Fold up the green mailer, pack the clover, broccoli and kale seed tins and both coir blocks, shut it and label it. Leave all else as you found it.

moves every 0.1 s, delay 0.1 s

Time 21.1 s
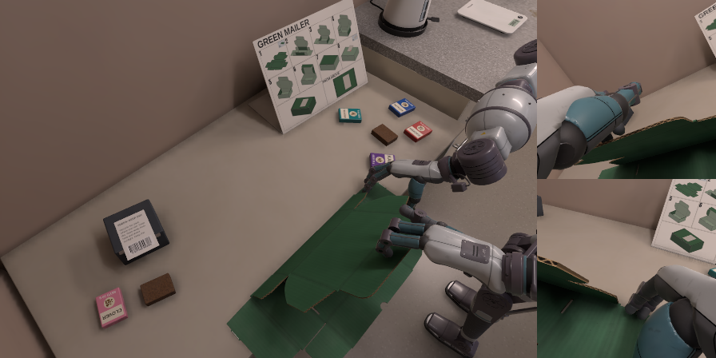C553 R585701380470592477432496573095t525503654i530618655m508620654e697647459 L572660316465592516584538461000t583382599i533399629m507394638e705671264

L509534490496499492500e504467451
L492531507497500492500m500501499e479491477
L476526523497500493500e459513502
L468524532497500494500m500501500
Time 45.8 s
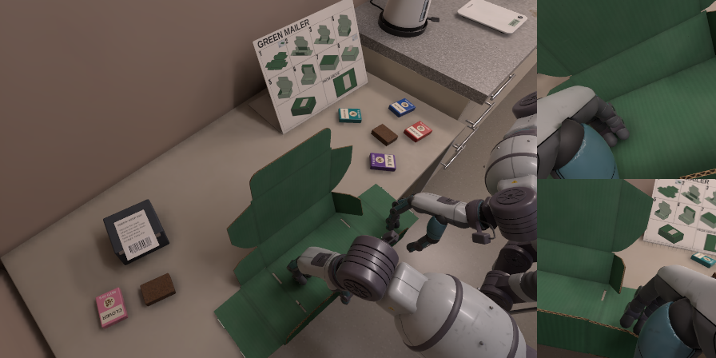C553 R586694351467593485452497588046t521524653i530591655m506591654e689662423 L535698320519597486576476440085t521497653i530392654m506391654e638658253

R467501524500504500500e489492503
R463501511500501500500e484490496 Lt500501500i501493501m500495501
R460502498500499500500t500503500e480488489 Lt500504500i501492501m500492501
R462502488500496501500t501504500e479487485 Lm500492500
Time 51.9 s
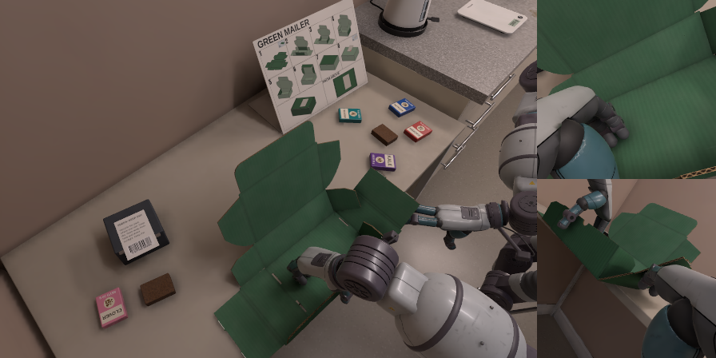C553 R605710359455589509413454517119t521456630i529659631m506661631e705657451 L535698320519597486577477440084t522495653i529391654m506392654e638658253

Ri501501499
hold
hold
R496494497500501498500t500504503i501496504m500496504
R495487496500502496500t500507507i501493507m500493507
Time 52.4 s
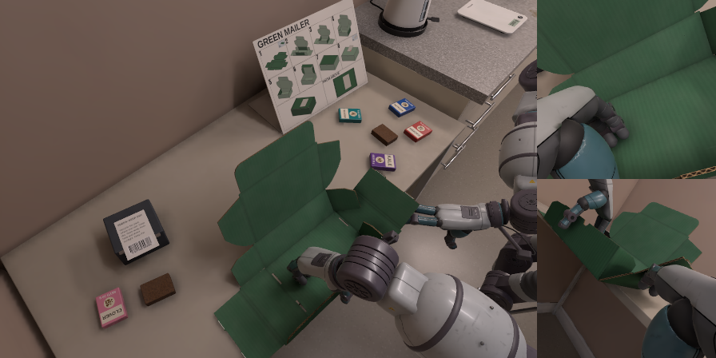C553 R605710358456589509412455517119t521456630i529659631m506661631e705657451 L535698320519597486577477440084t522495653i529391654m506391654e638658253

R493483496499502495500t500510510i500490509m500490509
R493483497499501495500t500511509i500490508m500489509e489494499
R493483497499501495500t500511508i500490508m500489509e488493499
R493484497500501495500t500509506i500490508m500489509e488494497
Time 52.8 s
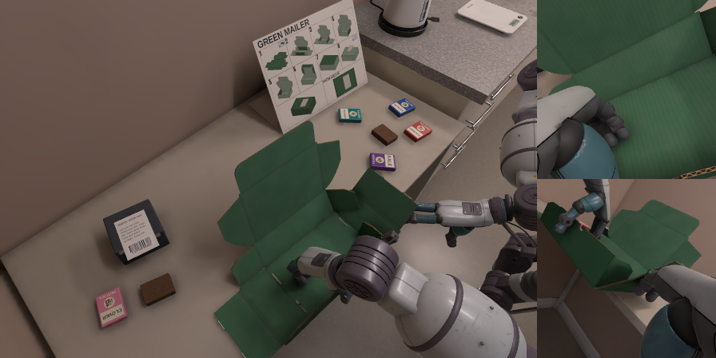C553 R604703357461592509410460519119t521465639i529648641m506651641e701656450 L535698320519597486577477440084t522495653i529391654m506391654e638658253

R493483497500502495500i501490508m500489508e489495497
R492482497499501495500t500504502i501489507m500488507e488495497
R491482498499501495500t500503501i501489505m500488505e488494498
R491483499499501494500t500504502i500489503m500489503e488494497
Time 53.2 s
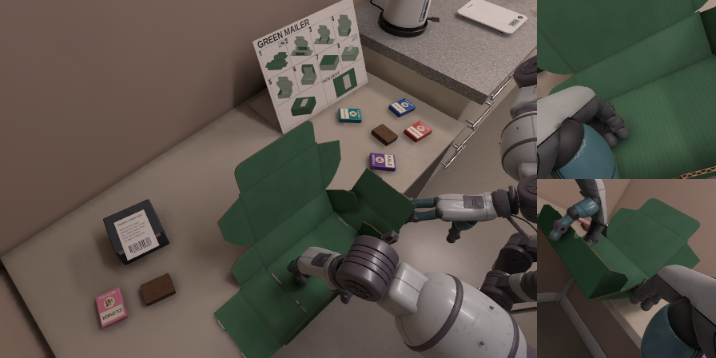C553 R602695356468594508408467522119t521475646i530635651m506637651e697654449 L535698320519597486577477440084t522495653i529391654m506392655e638658253

R490483498499501494500t500506503i500490501m500489501e487493496
R490484497499501494500t500508505i500492501m500489501
R489485498499501495500t500510505i500492500m500489500
R488486498499501495500t500511504i500491500m500489500
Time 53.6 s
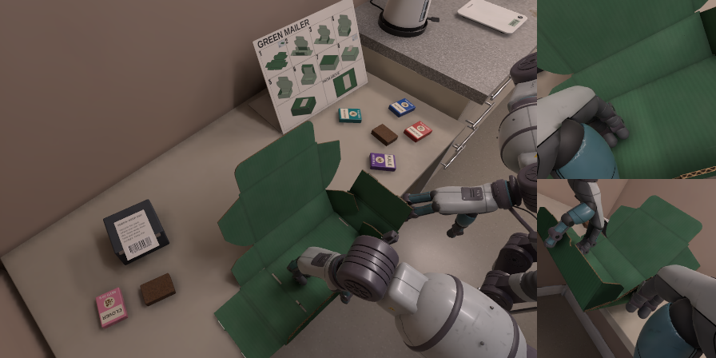C553 R600688356475597507406474523119t521482649i530620655m506622654e692651448 L535698320519597486577477440084t522495653i529391654m506392654e638658253

R487486498499501495500t500512502i500490500m500489500
R488487497499500495500t500511501i500490500m500489500e486492495
R488488497499500495500t500510500i500490500m500489500e486491495
R486488497499500495500t500509499i500490500m500489500e486492494
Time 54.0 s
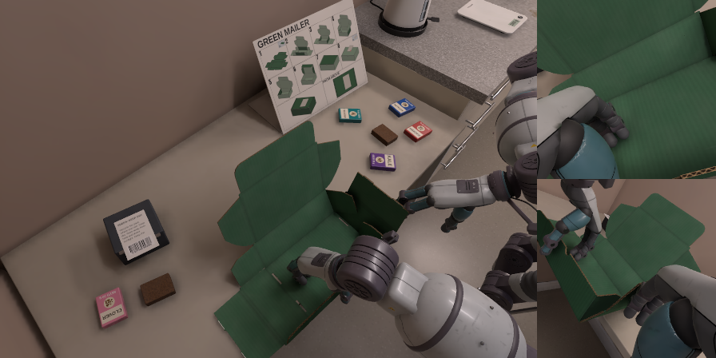C553 R596682355482598505405481525091t521496654i529608655m506608655e687649446 L535698320519597486577477440084t522495653i529391654m506392654e638658253

R486488497499501496500t500510500i501490500m500489500
R486490497499501496500t500510500i501494500m500494500
R486491496499500496500t500510500i500495500m500495500
R486492497500500496500t500511500i500496500m500496500
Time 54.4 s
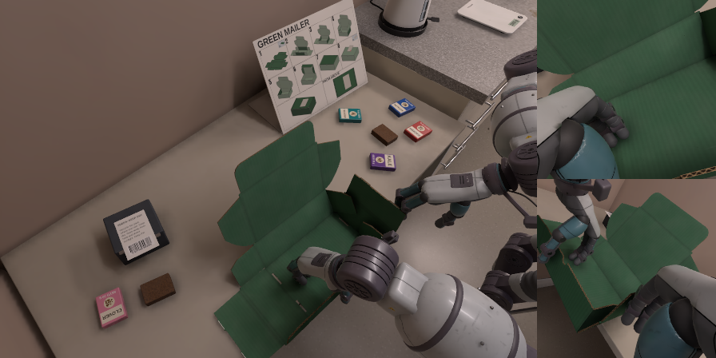C553 R592676354488599504404487526067t521508653i530595655m506595655e681646443 L535698320519597486577477440084t522495653i529391654m506391654e638658253

R486494497500500497500t500511500
R486495496500500498500t500505500m500499500
R486497497499500498500t500507499i500495499m500497499
R487497497499500498500t501517497i500488497m500493498
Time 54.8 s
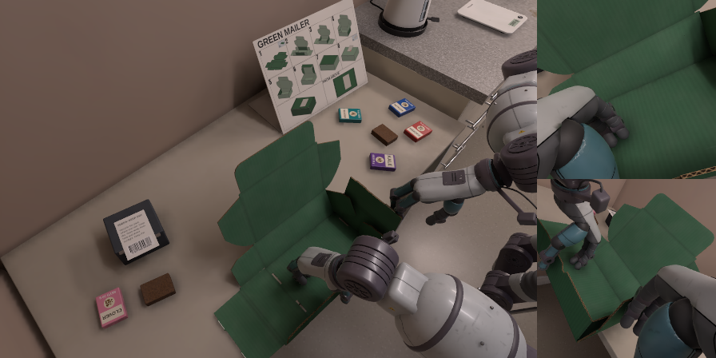C553 R588673352492600503404492526051t521520653i530591655m506591654e677644440 L535698320519597486577477440084t522495653i529391654m506391654e638658253

R489497497500500498500t502526495i500483496m500491498e491493496
R490497497500500498500t500499501i500506501m500503501
R492499497i500514503
Ri500518503
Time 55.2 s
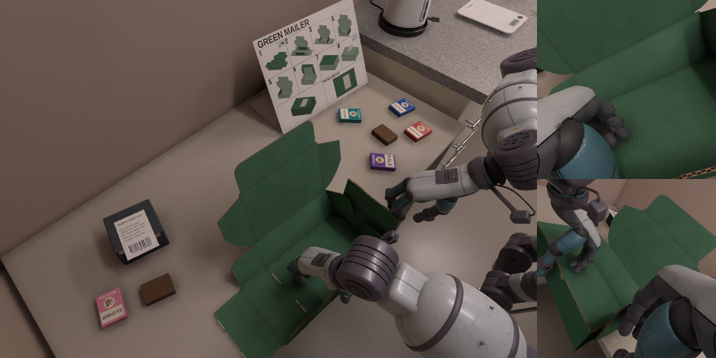C553 R584671351495600503404494526022t523539651i530578652m506585653e674641438 L535698320519597486577477440084t522495653i529391654m506392654e638658253

Ri500511501
hold
hold
Ri500501500
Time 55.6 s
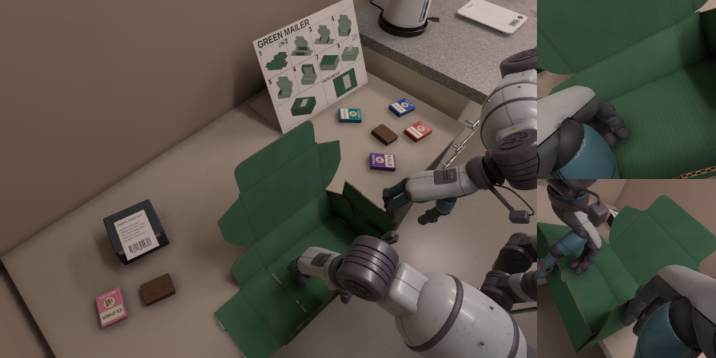C553 R584671351495600502404495526048t521525653i530596655m506591654e674641437 L535698320519597486577477440084t522495653i529391654m506392654e638658253

Ri500499500
R496503499i501498500
Ri501497500
Ri501497500
Ri500497500
hold
R495502498503498498500i500498499
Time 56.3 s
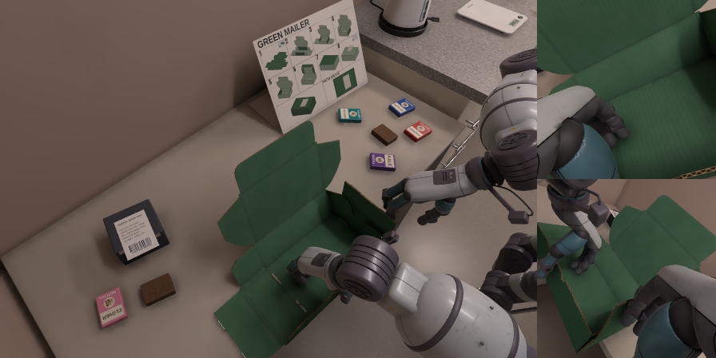C553 R583671351495600502404494526047t521525654i530593655m506591654e673641437 L535698320519597486577477440084t522495653i529391654m506392654e638658253

R492501494509496495500
R488501491514494494500
R487502489515493494500
R487504490513491495500
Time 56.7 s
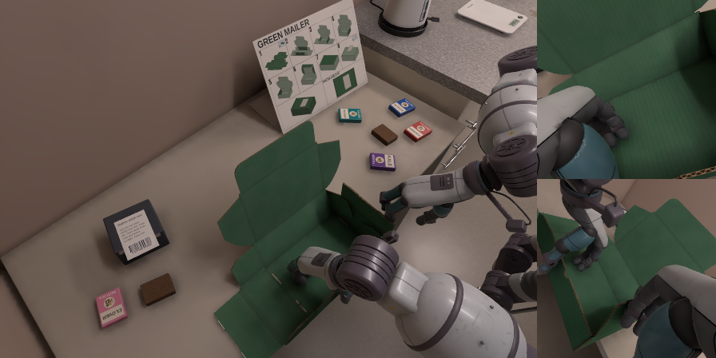C553 R581670350499599513402497521046t521525654i530591654m506591654e668637433 L535698320519597486577476440084t522495653i529391654m506392655e638658253

R487505493511488496500
R486506496509486498500i500500501e488483500
R486507497506484499500e494490503
R486509498505483500500i500501501e502502503
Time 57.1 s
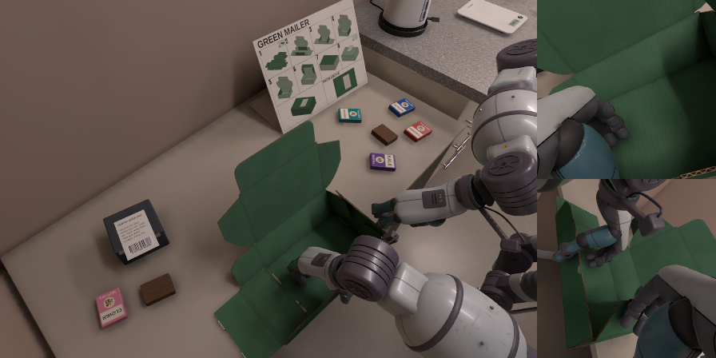C553 R577672347501595530400500504046t521525654i530590654m506591654e660629429 L535698320519597486577477440084t522495653i529391654m506391654e638658253

R487511499505483500500i500502500e507511501
R488513500505484501500i500503500e510514501
R488514502505484501500i500504500e509510505
R490516503505483501500e509508509
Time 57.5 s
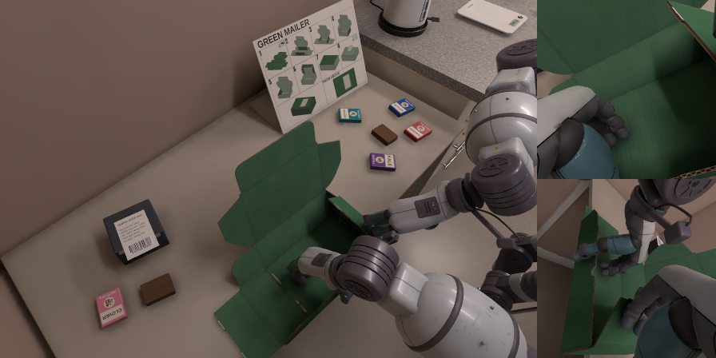C553 R572675347492593537402500480045t521525654i530588654m506591654e662632430 L536698320519597486577477440084t522495653i529390654m506391655e638658253

R492518505505483501500i500506501e513511510
R494521506503484501500i500507501e515513512
R496524508501485500500e517513514
R498524508501489499500i501507501e516514511
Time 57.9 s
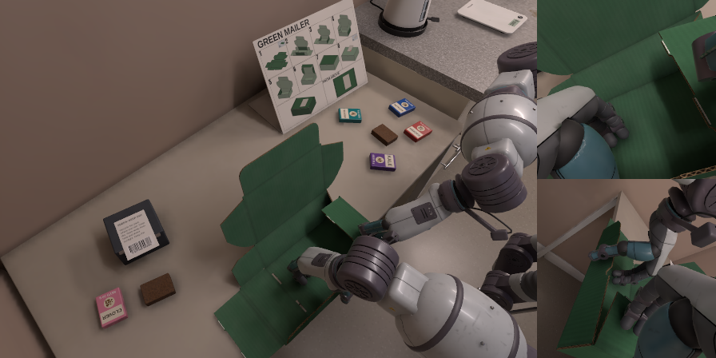C553 R570679348480590540410499457045t521525654i529588654m506591655e666635433 L536698319519597486577477440084t522495653i529390654m506391655e638658253

R498520507501495498500i502507502 Lt500505500i500494500m500492500
hold
R496512504
Ri501501500 Lt500500499i501496500m500495500
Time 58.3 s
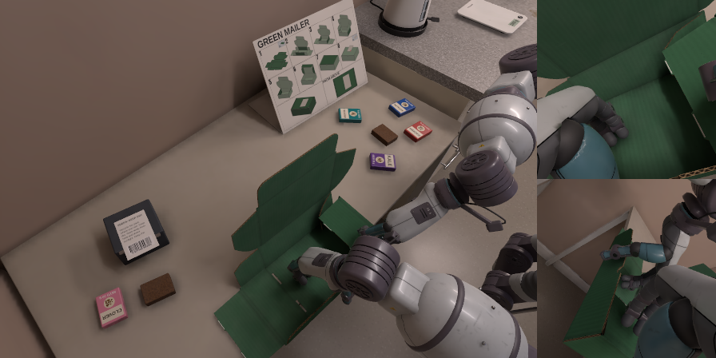C553 R570684350476589538415499447048t521525654i530595655m506591655e670639436 L536698319519597486577477440089t521498654i529389654m506389654e638658253

Ri501499500 Lt500502499i501492500m500492500
Ri500498500 Lt500502500i501491501m500491501
Ri500497500 Li501490500m499490500
R498500500500502499500i500496499 Li501489500m499491501
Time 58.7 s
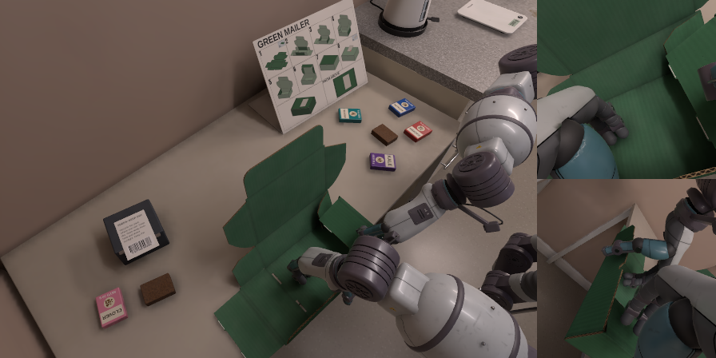C553 R570684350476589538415500448049t521525654i531596656m506591655e670639436 L536698319519597486577476440092t521501653i529389655m506387654e638658253

R500492501500506499500i500495499 Li502488499m499491500
R500489501500507499500i500495499 Li502487499
R499494500i500496499 Lt500499500i502486498m499491500
R496504500500499500500 Li502485498
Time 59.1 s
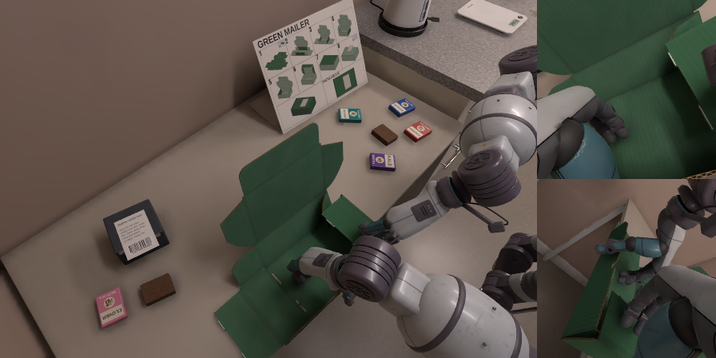C553 R571681350479590539412500453046t521525654i530591655m506591655e670639435 L536698319519597486577477440096t521502653i529388655m506384654e638658252

R492515499500494500500i500499500 Li502485497
R487521500498492501500i500501501 Li502484497
R482523502495492502500 Li502483497
R483519503494494503500 Lm499493501
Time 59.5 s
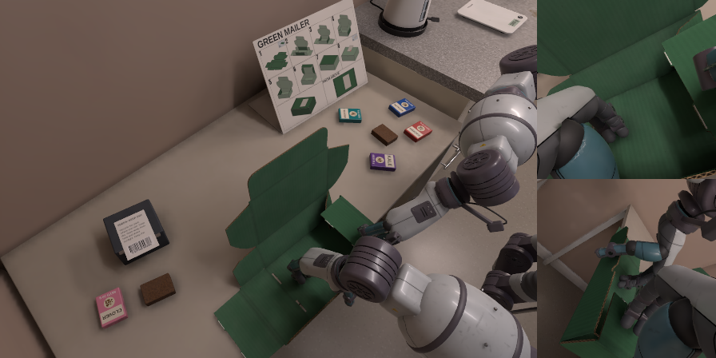C553 R569683349475590537415497448046t521525654i530590654m506591655e671639436 L536698319519597486577477440096t521501653i530387655m506382654e639658252

R488511502496497502500 Li502483497
R494507501i500501500 Li502482497
Li502481496m499493501
Ri500502500 Li502480496
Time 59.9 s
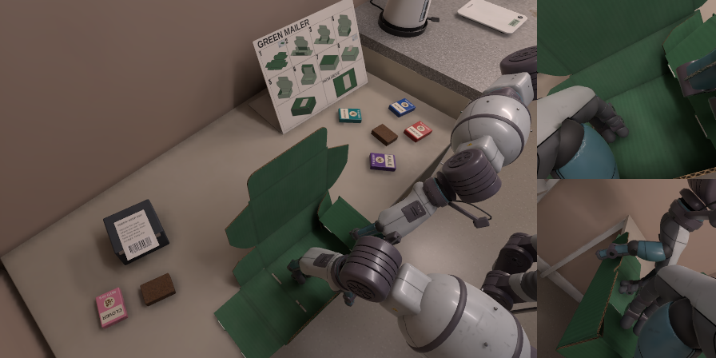C553 R565686350470590530418491444046t521525654i530590655m506591655e673641438 L536698319519597486577477440096t521501653i530387655m506382654e639658252

R495508500t500504500i500497500m500497500 Li502480496m499494502
R494514499t500504499i500498500m500499500 Li502479496
R494520499t501514498i500492499m500496499e500503496
R494522499t501520495i500488497m500494498 Li502479495
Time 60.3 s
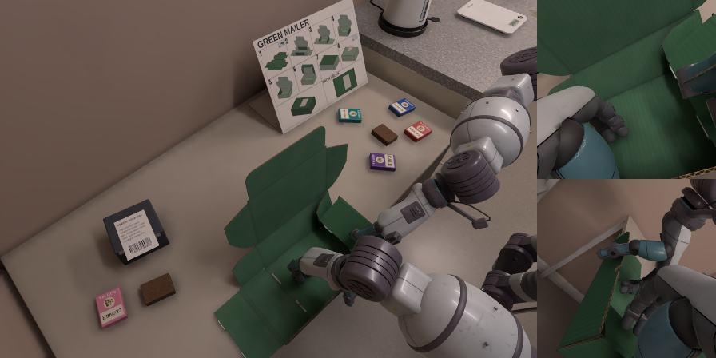C553 R565688350470590530418491444042t521527653i529589654m506590654e673641437 L536697319518597485577477440097t521501653i530386655m506382654e639658252

R494519499t502516497i500491498
R494514499t503517496i500493499 Li502480494m500495501
Rt505516497m500498500 Li502483495
Rt505517496 Li501488496
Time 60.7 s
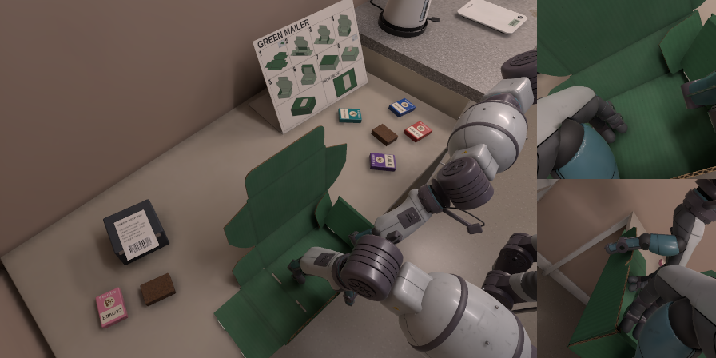C553 R565693350470590530418491444032t519531652i529581653m506584653e674642436 L536697319518597485577477440101t521501653i531377654m505383654e639658252

Rt504515497 Li501491498
Rt504511498i500499499m500502500 Li500493499
Rt503507499i500502500m500503501 Li500494499m501494502
Rt503505500i501503501m500504501 Li500496499
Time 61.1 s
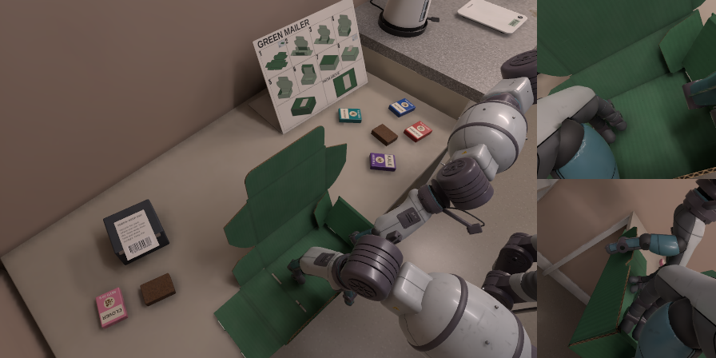C553 R565693350470590531418492444031t519531652i529581653m506583653e674642436 L536698319518597485577477440102t521501653i531375653m505383654e639658252

Rt503505500i501503501 Li500497499
Rt504507499m500501500 Li499499500
Li499500500
Rt503508499i500499500 Li498501500m501492501
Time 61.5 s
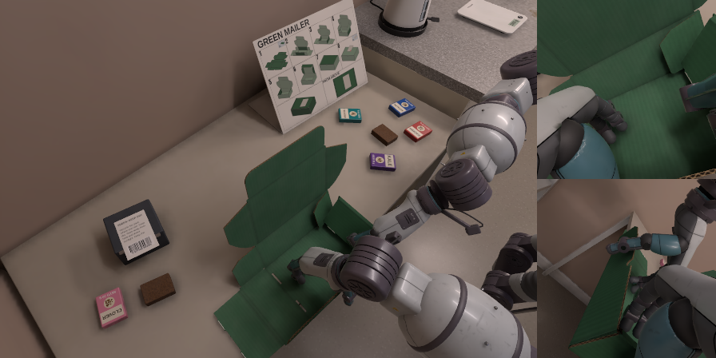C553 R565694350470590530418492444037t519528653i530584654m506587654e674642436 L536698319517597486577477440100t521501653i531376653m506384655e639658252

R496500499t502504500i500499500 Li498502500m501491501
R497488500t500501500i500499500 Li498503501
R502479501502501498500t499499500i500500499m500501500 Li497504501
R510478501506504495500i500501500 Li497505501m501489501
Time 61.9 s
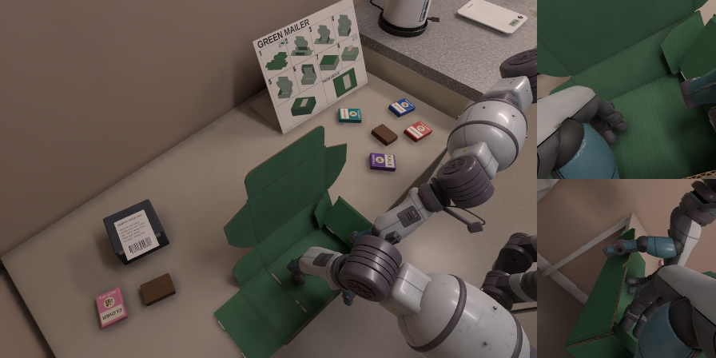C553 R565690350470590530418492444038t520527653i530585654m506587654e674642437 L536698319518597486577478440100t521501653i531377653m506385655e639658252

R511481498507509494500t499499500m500502500e486490490 Li497506501
R505481494504515496500t500498500i500501500m500502500e486494481 Li497507501
R500481492500519497500t500497500i500502500m500502500 Li497508502m502488501
R500484492496519497500 Li497509502m502487500
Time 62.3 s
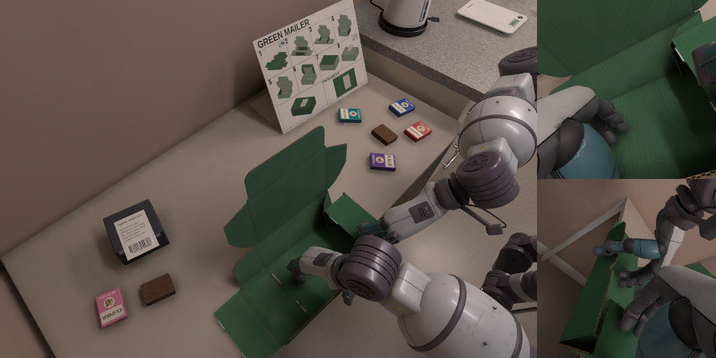C553 R570680349480590539410499457041t519526653i530586654m506589654e669639434 L536698320518597486577478440099t521501653i531378653m505386655e639658252

R502487494495519497500 Li496510502
R504489497495519498500i500502500 Li496511502m502486500
R506491498495519499500i500501500e497502488 Li496512501
R507493500494519499500e493494497 Li497513501
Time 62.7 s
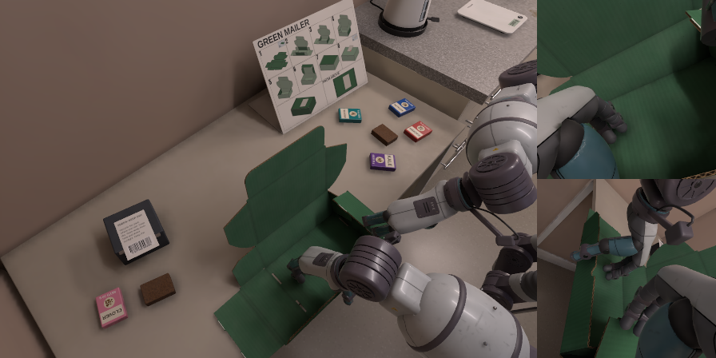C553 R573674347494593535401500483044t519524653i530588654m506590654e668641425 L536698320518598486577478440100t521501653i530378654m506384655e639658253

R508494501494518499500i500499500e494493500 Li497514501m501486500
R509496503493517500500e497495503 Li497514502
R510498505491516501500e503500508 Li497514502
R509499509489513502500e510506515 Li498514502m501485500
